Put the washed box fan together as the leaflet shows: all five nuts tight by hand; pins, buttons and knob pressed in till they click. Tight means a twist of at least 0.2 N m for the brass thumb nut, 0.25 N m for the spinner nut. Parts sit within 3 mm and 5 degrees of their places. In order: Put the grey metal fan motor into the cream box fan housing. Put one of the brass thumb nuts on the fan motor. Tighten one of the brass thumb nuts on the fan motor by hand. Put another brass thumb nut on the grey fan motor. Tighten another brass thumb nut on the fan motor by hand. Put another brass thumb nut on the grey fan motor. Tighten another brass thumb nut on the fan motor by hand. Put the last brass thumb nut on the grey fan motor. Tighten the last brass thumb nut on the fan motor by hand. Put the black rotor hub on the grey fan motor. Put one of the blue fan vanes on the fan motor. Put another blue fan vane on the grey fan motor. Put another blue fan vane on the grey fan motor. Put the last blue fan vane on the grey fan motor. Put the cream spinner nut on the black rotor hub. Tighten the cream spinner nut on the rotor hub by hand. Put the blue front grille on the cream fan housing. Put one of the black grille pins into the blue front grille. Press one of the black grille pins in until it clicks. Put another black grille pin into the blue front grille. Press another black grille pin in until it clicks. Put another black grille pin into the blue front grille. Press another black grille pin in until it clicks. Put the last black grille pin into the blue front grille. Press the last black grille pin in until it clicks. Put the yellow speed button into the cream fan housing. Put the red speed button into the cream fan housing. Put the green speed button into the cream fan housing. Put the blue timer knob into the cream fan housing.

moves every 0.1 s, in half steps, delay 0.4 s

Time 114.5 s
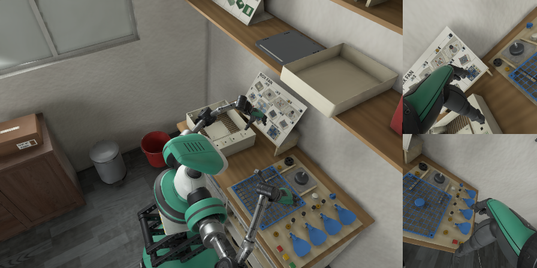C548 R584790404500600500594500534096t515488623i521606624m504606625r487607622l472604602e525782330 L574795528500600500406500466096t515512623i521394624m504394625r487393622l472396602e506806560

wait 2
L500502500
R500502500e500494496 Le492496501
Re497490494 Le486490502
Re497486492 Le482484502
Re499488492 L500504500e480488502
Re497484492 Le478482503
Re497482492 Le476482503
R502502500e497480490 Le474480501
Re497478490 L500502500e472476501
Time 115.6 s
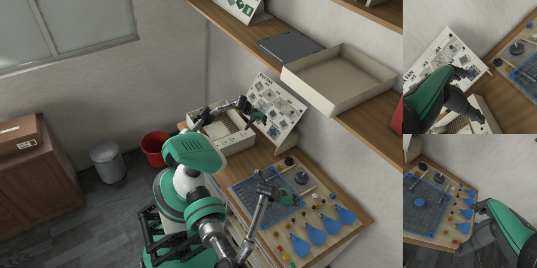C548 R584790404500600500594500534096t515488623i521606624m504606625r487607622l472604602e525780328 L574795528500600500406500466096t515512623i521394624m504394625r487393622l472396602e503803560

Re497480492 Le470474502
Re497482492 Le472474501
R500500502e497480492 Le474472499
Re497480494 L500500500e474472499
Re497484494 Le474472499
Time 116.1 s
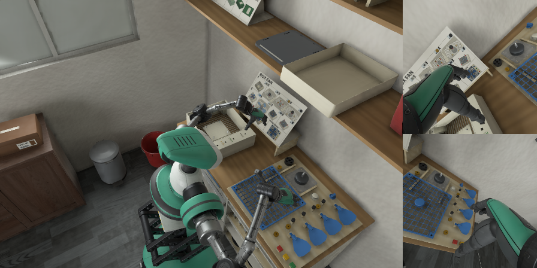C548 R584790404499600500594501534096t515488623i521606624m504606625r487607622l472604602e524774326 L574795528499600501406500466096t515512623i521394624m504394625r487393622l472396602e496797560

Re499486494 Le476472499
R500498500e500488496 Le478470499
Re500490496 Le480472498
Re500494498 Le480474498
Re500498498 L500498500e482472498
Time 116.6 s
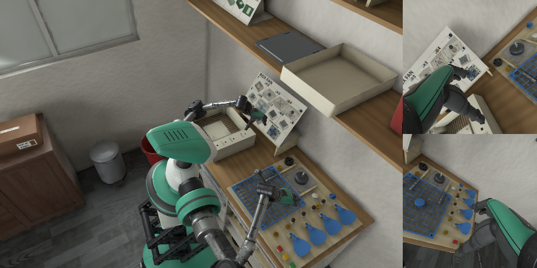C548 R584790404499600500594501534096t515488623i521606624m504606625r487607622l472604602e523769324 L574795528499600500406499466096t515512623i521394624m504394625r487393622l472396602e489789560

R500498500e502504500 L500498500e484476498
Re502506502 Le488482497
L500498500
Re498502500 Le494490499
R500498500
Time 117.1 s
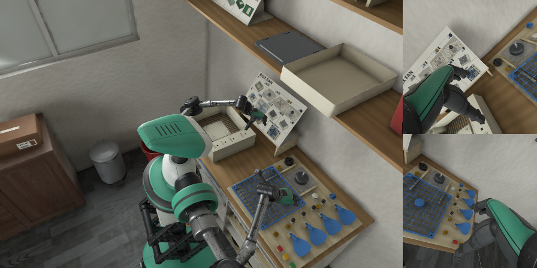C548 R584790404499600500594501534096t515488623i521606624m504606625r487607622l472604602e523768324 L574795528499600500406499466096t515512623i521394624m504394625r487393622l472396602e484782559

L500494500
hold
hold
hold
L483498510500496500500
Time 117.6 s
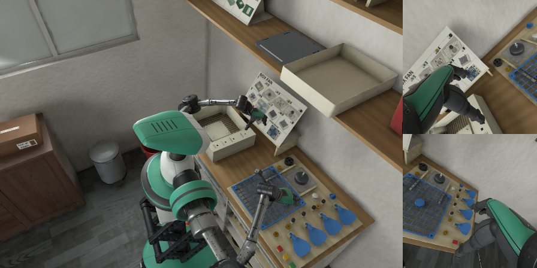C548 R584790404499600500594501534096t515488623i521606624m504606625r487607622l472604602e523768324 L574795528499600500406500466096t515512623i521394624m504394625r487393622l472396602e483779559

L462498523500492500500
L440498539500488500500
L423496550500484500500
L408498557500480500500
L399498565500478500500e380462525
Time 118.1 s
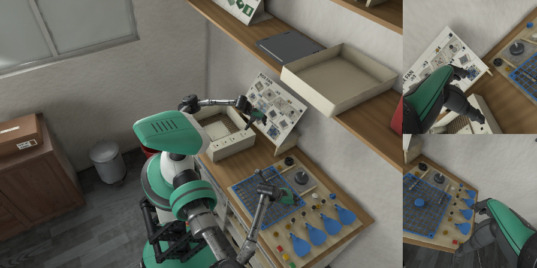C548 R584790404499600500594501534096t515488623i521606624m504606625r487607622l472604602e523768324 L570795530499600500407499464096t515512623i521394624m504394625r487393622l472396602e479779560

L393498567500478500500
L393498567500478502500
L395500565500478502500
L397498565498478500500
L407498560498480500500e379424450
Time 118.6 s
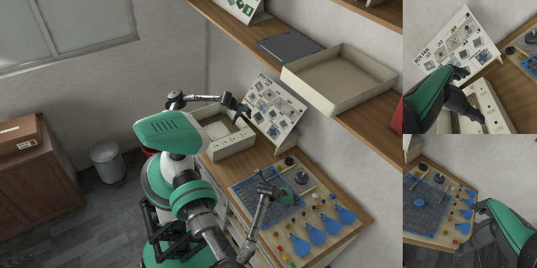C548 R584790404499600500594501534096t515488623i521606624m504606625r487607622l472604602e523768324 L546795546500600501415501448096t515512623i521394624m504394625r487393622l472396602e450772566

L421498550500482502500
L442498537500488502500
L461498527500492500500
L480498515
L493500505500498502500
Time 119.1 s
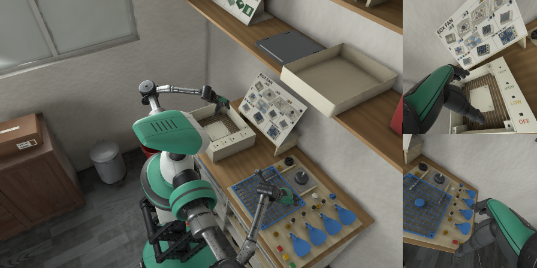C548 R584790404499600500594501534096t515488623i521606624m504606625r487607622l472604602e523768324 L520795561500600500426500432096t515512623i521394624m504394625r487393622l472396602e417752556

L500500500
hold
hold
Rr500499500
Ri501500500m501500500r500480501l501492504
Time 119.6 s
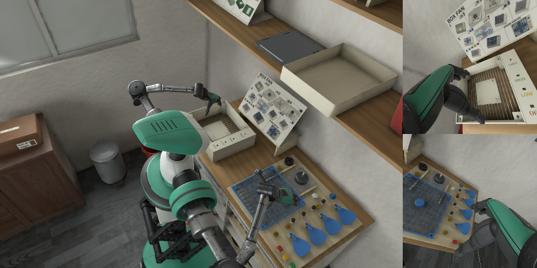C548 R584790404499600500594501534096t515488623i521606624m504606625r487607622l472604602e523768324 L514795564499600500429500430096t515512623i521394624m504394625r487393622l472396602e411749552

Ri502500500m502500500r501448487l503463506
Ri502500500r502439457l507440486
Rr502461448l506449460
Rr502488463l506477456
Rr501499489l501497473
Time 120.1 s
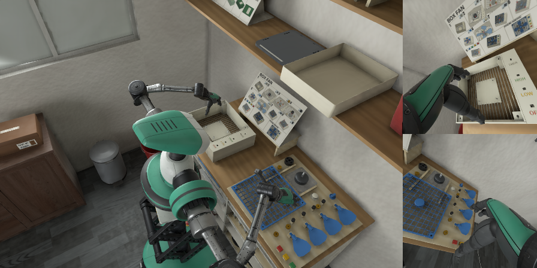C548 R584790404499600500594501534096t515488623i522605624m505606625r488579621l473589608e523768324 L515795564499600500429500430096t515512623i521394624m504394625r487393622l472396602e412749552

Rr500500498l500500492
Rr500500498l500500498
R502498498l500500498
R507496493498500500500r500500498
R514494484496500498500
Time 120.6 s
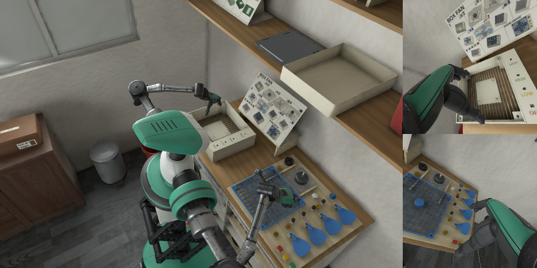C548 R584790404499600500594501534096t515488623i523606624m506606625r490540569l479539562e523768324 L515795564499600500429500430096t515512623i521394624m504394625r487393622l472396602e412749552

R523490475494500497500e500492502
R530486466492500499500e500482498
R537480453490502497500e496470497
R541476441488504497500e489474495
R545472426486504498500e487470494
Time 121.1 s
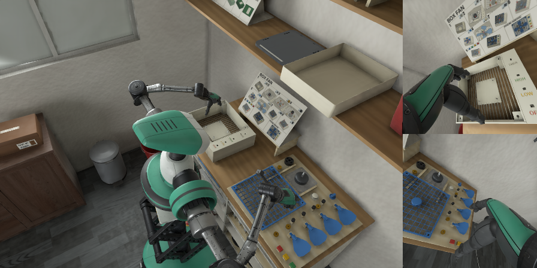C548 R587789401500600497594501534096t515488623i523606624m506606625r490540567l479539560e523767324 L515795564499600500429500430096t515512623i521394624m504394625r487393622l472396602e412749552

R547464410486506498500e479464492
R544462394487508495500e471466491
R537458377487510495500e465472490
R529454357489514495500e458476489
R517456341492516497500e452482488
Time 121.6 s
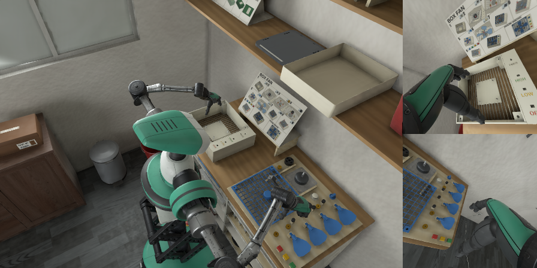C548 R599782382502599485595503530096t515488623i523606624m506606625r490540567l479539560e520759322 L515795564499600500429500430096t515512623i521394624m504394625r487393622l472396602e412749552

R501460329494518497500e448486488
R484468319496520498500e444494489
R467478315500520498500e440502489
R449492315502520498500e438516489
R434510319506520497500e440522491
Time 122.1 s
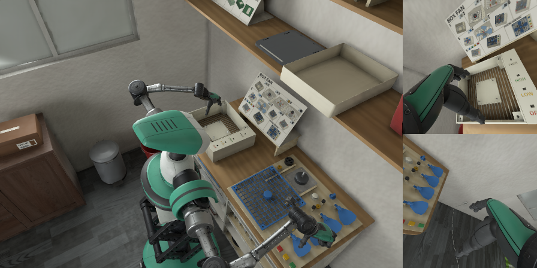C548 R605771343502597477598502518096t515488623i523606624m506606625r490540567l479539560e508753319 L515795564499600500429500430096t515512623i521394624m504394625r487393622l472396602e412749552

R421528330508520497500e445528493
R415544347510518499500e451536496
R413558367512516499500e454540500
R414568388512514499500e458540501
R420574405512514499500e466542502
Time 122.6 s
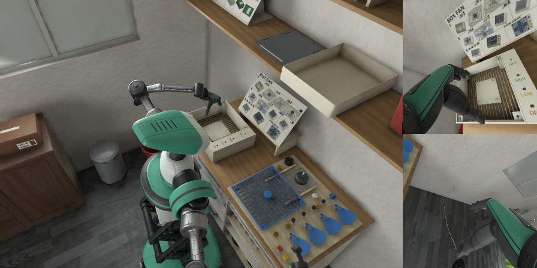C548 R588772290500598483600499497096t515488623i523606624m506606625r490540567l479539560e492757316 L515795564499600500429500430096t515512623i521394624m504394625r487393622l472396602e412749552

R429574426512512499500e474536501
R439572445510508501500e478536505
R449562460508506501500e482528504
R462550472508504499500e488524503
R476532483506502499500e494516503
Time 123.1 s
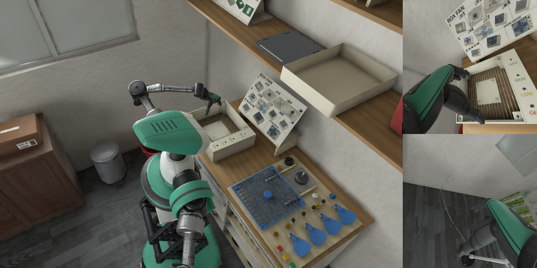C548 R569790265500600494599499486096t515488623i523606624m506606625r490540567l479539560e482768317 L515795564499600500429500430096t515512623i521394624m504394625r487393622l472396602e412749552

R489516493
R496504498
hold
hold
R500500500
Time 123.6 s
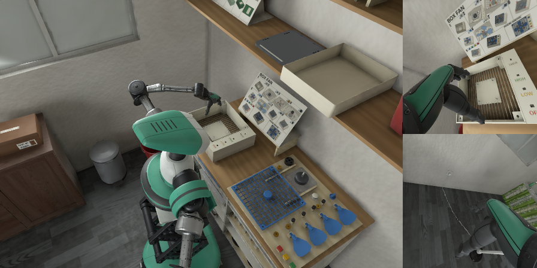C548 R560802258500600500599500483096t515488623i523606624m506606625r490540567l479539560e479773317 L515795564499600500429500430096t515512623i521394624m504394625r487393622l472396602e412749552

B500500501
B500501506
B501502514
B501504523
B501506531
B501507539
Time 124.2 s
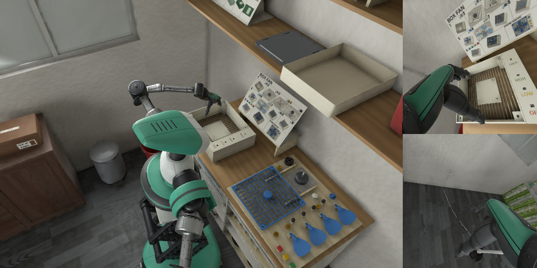C548 R561802259500600500599500483096t515488623i523606624m506606625r490540567l479539560e480773318 L514795565499600500430500429096t515512623i521394624m504394625r487393622l472396602e411749552

B501508546
B501509554
B502510560
B502511566
B502512571
